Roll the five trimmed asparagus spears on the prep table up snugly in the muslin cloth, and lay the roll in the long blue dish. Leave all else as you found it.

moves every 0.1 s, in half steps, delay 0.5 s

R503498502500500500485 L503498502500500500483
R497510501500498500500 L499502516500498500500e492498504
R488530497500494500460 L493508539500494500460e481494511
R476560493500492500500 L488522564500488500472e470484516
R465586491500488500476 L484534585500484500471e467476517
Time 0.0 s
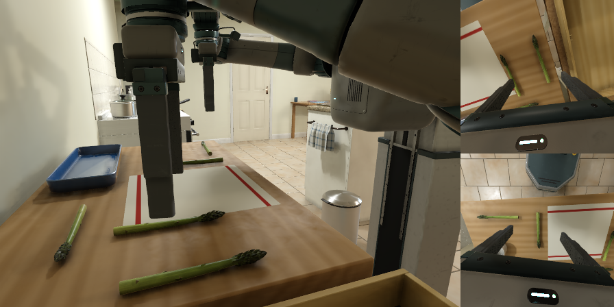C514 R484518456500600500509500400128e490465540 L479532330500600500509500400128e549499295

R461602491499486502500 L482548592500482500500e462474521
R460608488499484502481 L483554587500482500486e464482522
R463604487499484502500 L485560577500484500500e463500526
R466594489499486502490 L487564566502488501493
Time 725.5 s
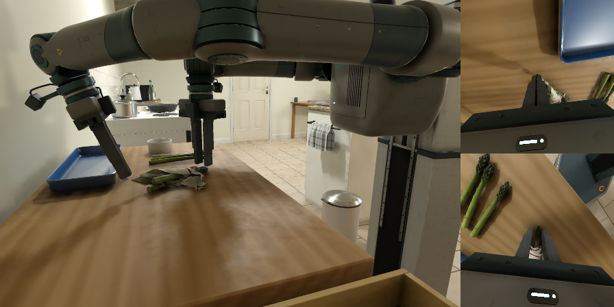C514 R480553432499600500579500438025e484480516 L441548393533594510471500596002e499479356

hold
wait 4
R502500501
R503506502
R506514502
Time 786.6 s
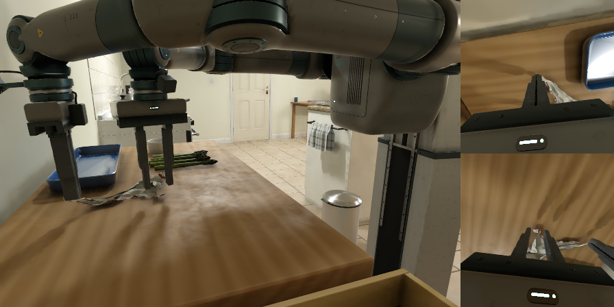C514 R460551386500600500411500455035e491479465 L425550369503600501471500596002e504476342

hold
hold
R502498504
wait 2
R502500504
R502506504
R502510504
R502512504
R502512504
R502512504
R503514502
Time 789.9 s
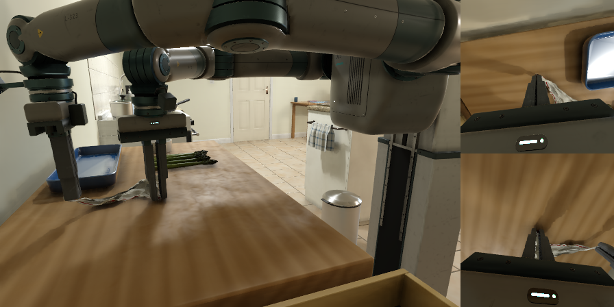C514 R460558386500600500411500455008e491483465 L425550369503600501471500596002e504476342

R502498501
hold
hold
hold
hold
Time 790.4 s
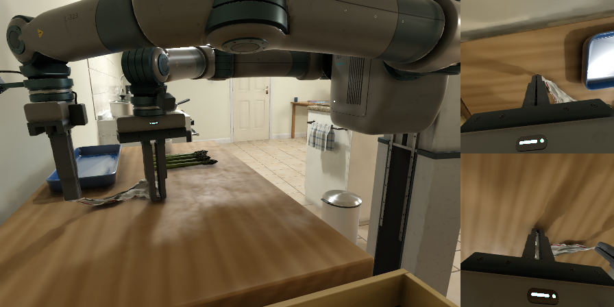C514 R459558386500600500411500455004e491483465 L425550369503600501471500596002e504476342

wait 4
R508484503499492502500 L505488503e496492509
R515472503499484502500 L507478504499500502500
R521462504500478500500 L508468506
R526460505500476500500 L511464505
R526458505500476500500 L513464506499500502500
R526458505500476500500 L513464506
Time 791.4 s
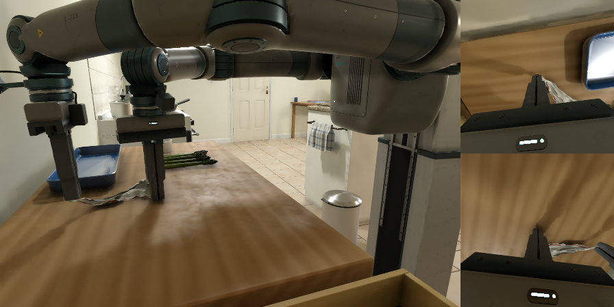C514 R459558386500600500411500455002e491483465 L425550369503600501471500596002e504476342

R524458507500476500500 L513462506
R523456506500474500500 L511462505
R524454504500474500500 L512462503499500502500
R524454504501476498500 L512462503
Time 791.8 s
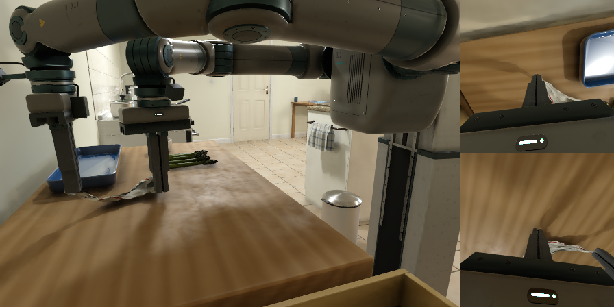C514 R462553386500600500416500446002e491480467 L426546369502600501471500596002e505472341

R527452503501476498500 L512460503
R527450503501476498500 L513460506501500503500
R526450505500474500500 L514460507e504478498
R526450505500472500500 L516458508
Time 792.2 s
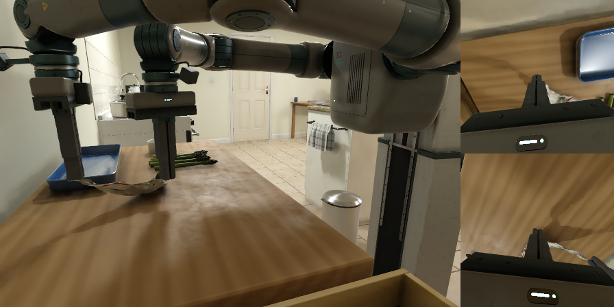C514 R466547387499600500425499434002e490475469 L427540370502600500471500596002e506469339

R526450505500470500500 L518456509
R527450506498470499500 L519456511
R527448506500470500500 L518454509
R529446507500470500500 L519452508
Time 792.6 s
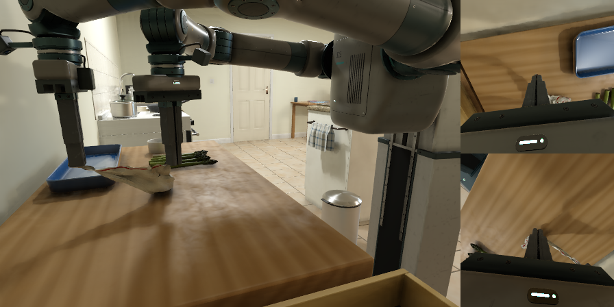C514 R470539387500600500435500424002e490471470 L429534370500600500471500596002e508466337

R529446507500472500500 L519452508
R528446509501472498500 L519450511
R528444509501470498500 L519450511
R529444507500470500500 L522450510e504474505
